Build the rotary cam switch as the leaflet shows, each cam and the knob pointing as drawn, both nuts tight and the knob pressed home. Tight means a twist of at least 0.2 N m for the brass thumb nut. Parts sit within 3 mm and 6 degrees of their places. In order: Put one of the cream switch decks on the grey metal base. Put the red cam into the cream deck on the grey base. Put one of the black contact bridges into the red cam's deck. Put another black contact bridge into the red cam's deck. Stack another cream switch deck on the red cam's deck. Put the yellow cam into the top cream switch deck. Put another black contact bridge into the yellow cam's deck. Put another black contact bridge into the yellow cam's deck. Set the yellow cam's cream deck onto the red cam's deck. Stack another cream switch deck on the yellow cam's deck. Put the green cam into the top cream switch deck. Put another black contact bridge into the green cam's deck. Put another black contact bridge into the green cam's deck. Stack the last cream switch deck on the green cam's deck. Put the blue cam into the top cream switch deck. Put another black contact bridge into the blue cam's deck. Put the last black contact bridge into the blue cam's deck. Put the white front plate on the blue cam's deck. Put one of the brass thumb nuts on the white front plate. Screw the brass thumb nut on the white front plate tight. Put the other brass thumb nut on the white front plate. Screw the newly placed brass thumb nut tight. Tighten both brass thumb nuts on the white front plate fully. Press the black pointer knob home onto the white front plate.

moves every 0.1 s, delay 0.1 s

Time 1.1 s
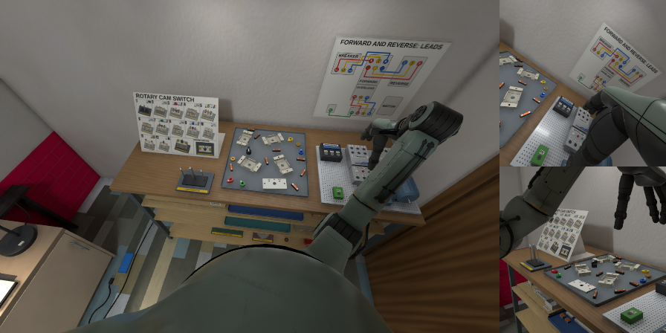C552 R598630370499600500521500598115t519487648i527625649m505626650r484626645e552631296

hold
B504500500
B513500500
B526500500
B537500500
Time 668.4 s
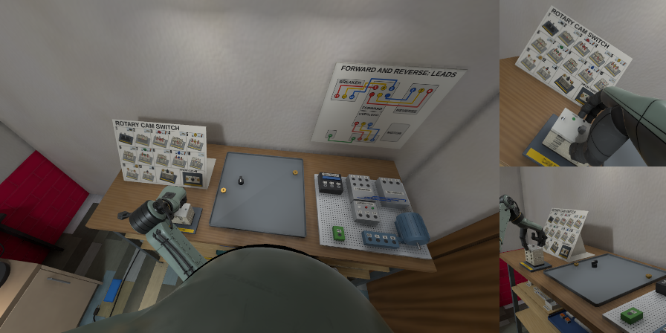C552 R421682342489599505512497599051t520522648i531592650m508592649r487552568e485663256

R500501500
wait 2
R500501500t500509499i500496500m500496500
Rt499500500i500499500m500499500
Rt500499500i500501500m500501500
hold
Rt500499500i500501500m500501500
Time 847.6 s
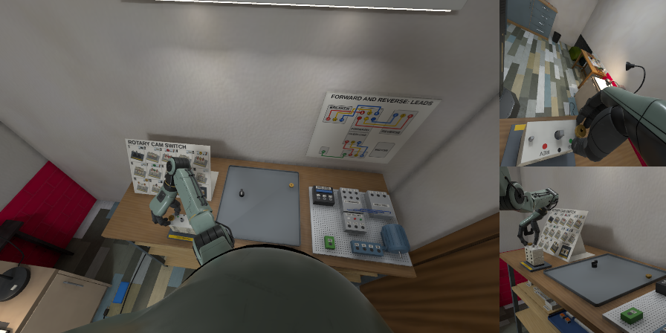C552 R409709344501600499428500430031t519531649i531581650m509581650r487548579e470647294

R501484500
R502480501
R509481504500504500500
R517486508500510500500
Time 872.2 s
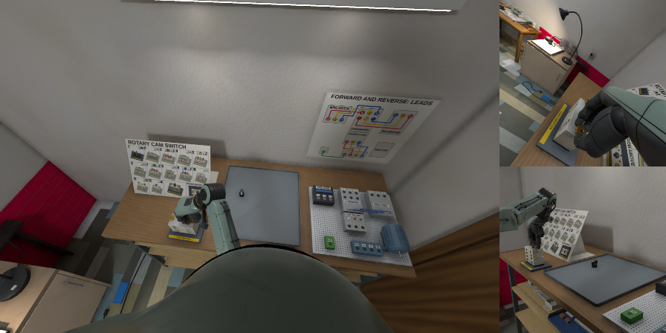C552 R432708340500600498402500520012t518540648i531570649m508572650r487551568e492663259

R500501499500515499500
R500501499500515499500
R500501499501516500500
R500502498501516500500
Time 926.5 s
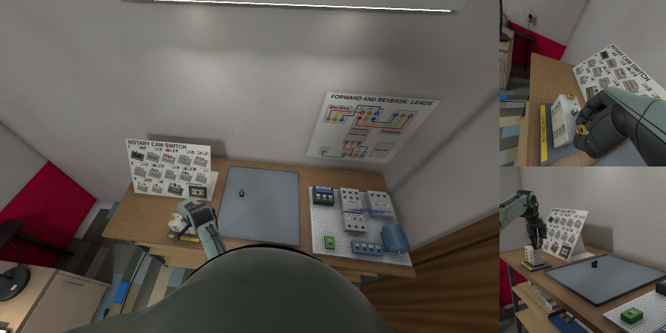C552 R432709340499600499442500581017t520539648i530574649m508575649r486552568e497664245

R500500500500518500500
R500500500500517500500
R500500500500517499500
R500500501500518499500
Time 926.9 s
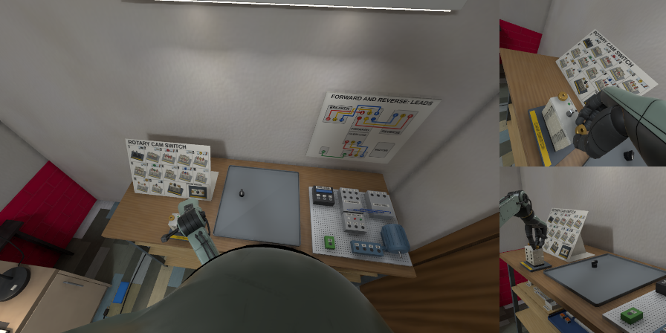C552 R432709340498600499462500593017t520539648i530574649m508575649r486552568e498664244

R500500501500518500500
R500500500500517500500
R500500500500517500500
R500500500500517500500
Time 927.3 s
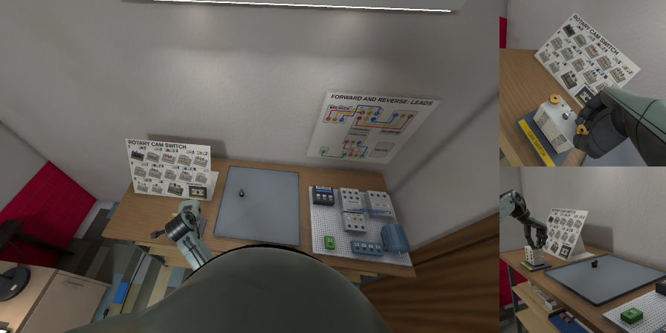C552 R432709340498600500489500599017t520539648i530574649m508575649r486552568e496664246

R500500500500517499500
R500500501500517499500
R500500501499516500500
R500500500499516500500
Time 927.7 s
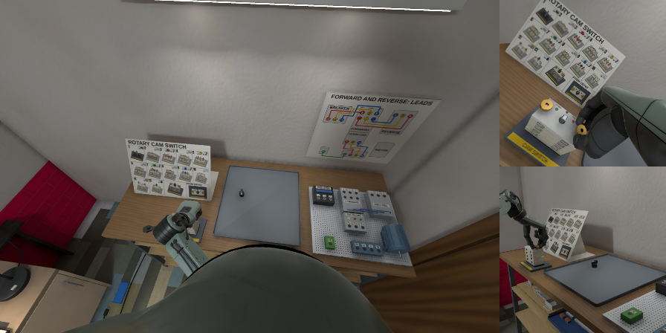C552 R432709340498600501515500599017t520539648i530574649m508575649r486552568e493664249

R500500501500516500500
R500500501500516499500
R500500500500516499500
R500500501499515500500
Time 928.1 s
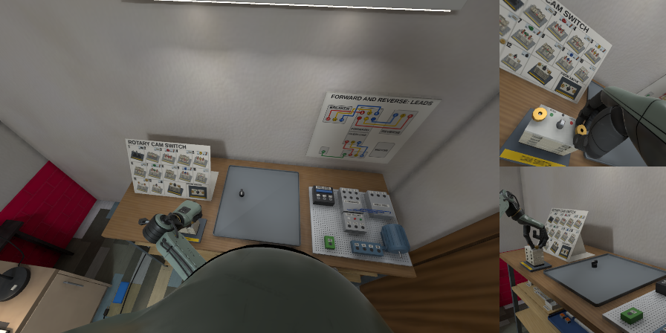C552 R432709340499600501542500591017t520539648i530574649m508575649r486552568e487663254

R500500501499515500500
R500500500500515500500
R500500501500514500500
R500500501499514500500
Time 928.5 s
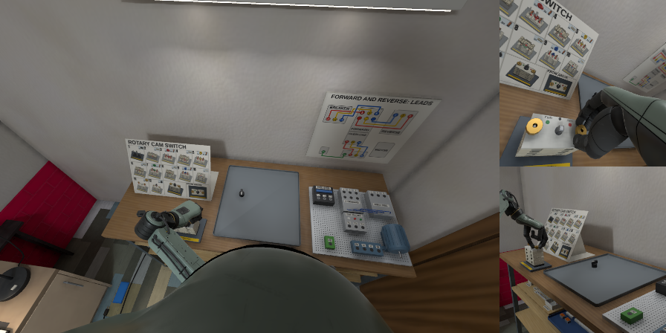C552 R432709340498600501559500580017t520539648i530574649m507575649r486552568e483662257

R500500500499514500500
R500500500500513500500
R500500501500513499500
R500500500500513499500
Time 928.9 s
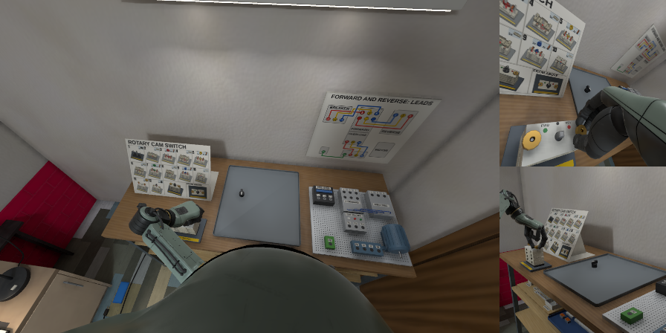C552 R432709340499600501575500566017t519539648i530574649m507575649r486552568e478661261

R500500500500512500500
R500500501499511500500
R500500501499511500500
R500500500500508500500
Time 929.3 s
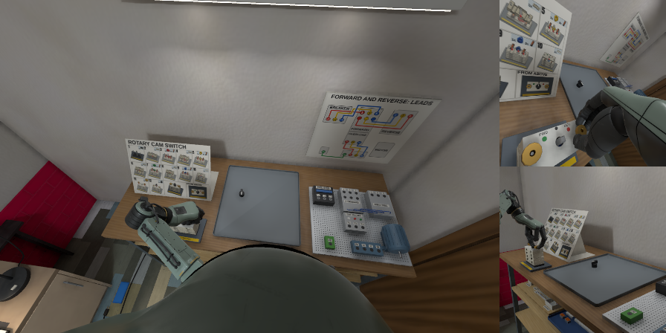C552 R432709340499600501587500550017t519539648i530574649m507575649r486552568e472659266

hold
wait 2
Rt502511497
Rt501505499i500498499m500497499
Rt500499500i500501500m500501500
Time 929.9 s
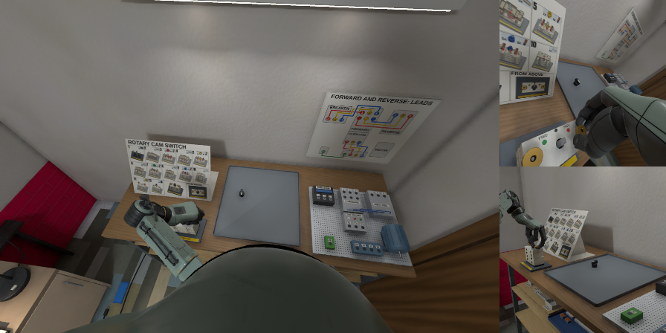C552 R432709340499600501588500547017t519539648i530574649m507575649r486552568e471658266

hold
Ri500501500m500501500
Rt500499500i500501500m500501500
Rt500498500i500502500m500502500
Rt500497500i500503500m500503500
Ri500502500
Rt500497500i500502500r500498505
Ri500502500r500499506
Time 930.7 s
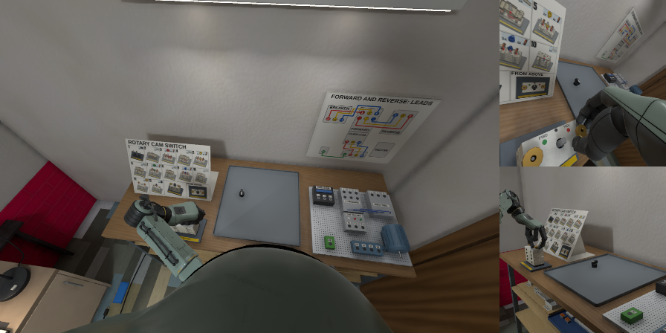C552 R432709340499600501588500547026t519534648i530578649m508580650r486551568e472658266

Ri500502500r501499506
Rt500499501i500502501r501499506
Rm501501500r501499506
Rr500499505
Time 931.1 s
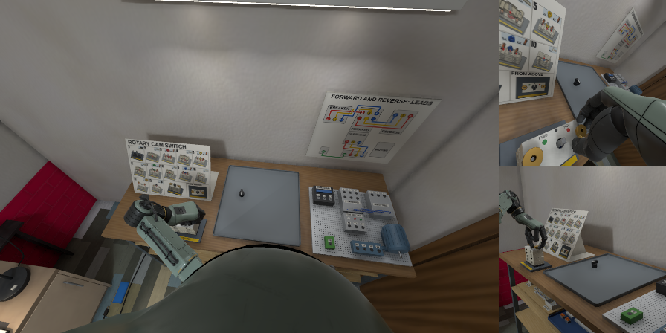C552 R432709340499600501588500547029t519532648i530581650m508580650r487549576e472658266

Rt500499500
hold
Rt501499500
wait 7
Ri501500500
hold
hold
hold
Rt499500500
hold
Ri499500500
hold
hold
hold
hold
hold
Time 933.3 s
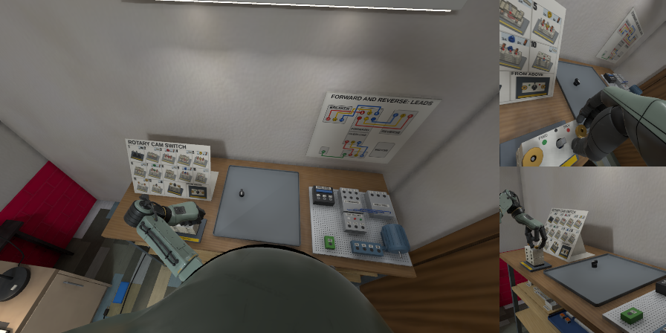C552 R432709340499600501588500547030t519532648i530581650m508581650r487549580e472658266

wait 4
Rt500501499
hold
hold
Rt500499500
Ri500499499
hold
Rt500500501
Ri500501500
Ri500501501
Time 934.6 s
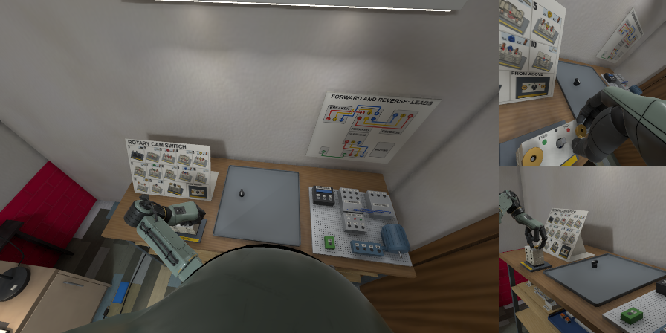C552 R432709340499600501588500547030t519531648i530580649m508581650r487549580e472658266

hold
hold
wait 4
R500500500500495500500
R500500500500490500500t501499499
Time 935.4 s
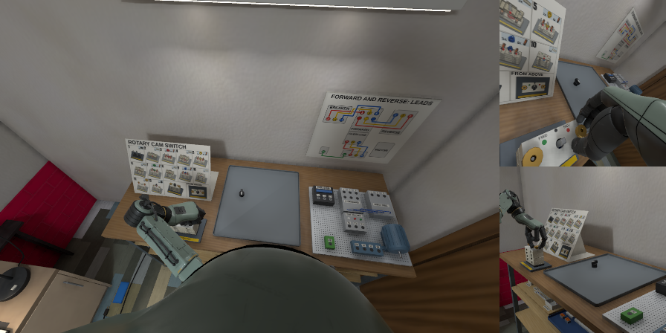C552 R432709340499600501588500548030t519532649i530581650m508581650r487549580e472658266

R501500499500488500500
R501500499500487500500
R500499499500487500500
R500499500500487500500t499500501
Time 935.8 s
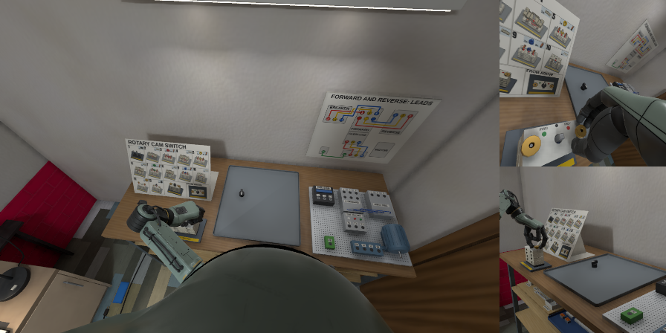C552 R432709340499600501577500564031t520531648i530581650m508581650r487549580e475660263

R500500500500486500500
R500500500500486500500
R501500500500486501500t500501500
R501499500500485501500
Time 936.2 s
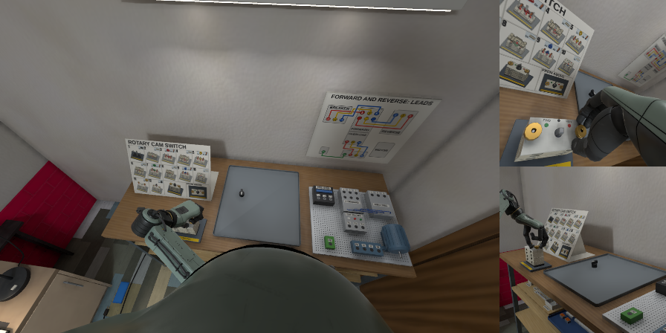C552 R432708340499600500559501581031t519531649i530581650m509581650r487549580e482662258

R501500499501484500500
R500500499501484500500
R500500499500485500500
R501500500500484500500
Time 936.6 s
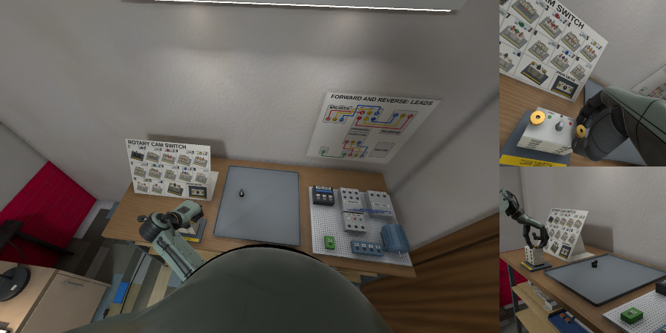C552 R432708340499600500541500591030t519532649i530581650m509581650r487549580e486663254

R501499500500484501500
R501500499500484501500
R500499500500483501500
R501500500500483500500
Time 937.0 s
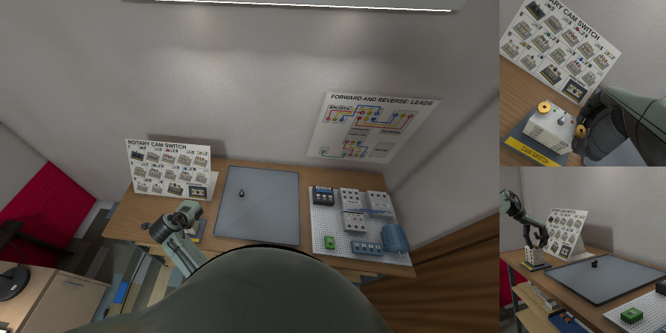C552 R432708340499600499516501599030t519532649i530581650m509581650r487549580e491664250

R500500500501483500500
R500500500501483501500
R500499500500482501500
R501500499500482500500
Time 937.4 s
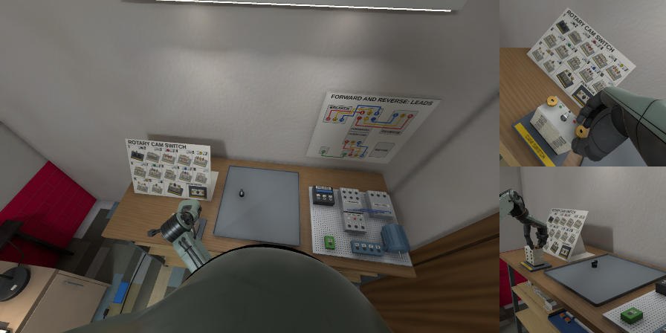C552 R432708340499600499486500599030t519532649i530581650m509581650r487549580e496664246

R501500500500482500500
R500500500500482500500
R500500500500482500500
R501500500500482501500
